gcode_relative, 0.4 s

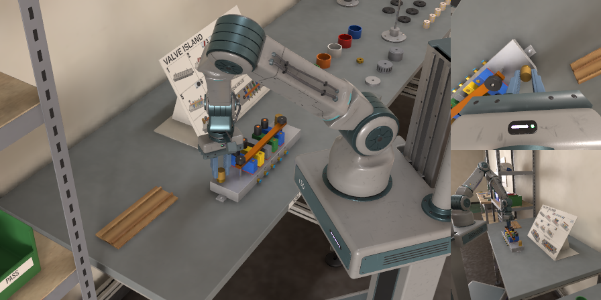R 330 -239 65, 0 0 -100, 99 12 0, 23. Base. Camera 692 1003 1148, -23 -75 -62, -96 29 0

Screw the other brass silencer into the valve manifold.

G91 G1 X-0.4 Y0.5 Z1.8 A0.1 B0.4 C-2.7 S0.2
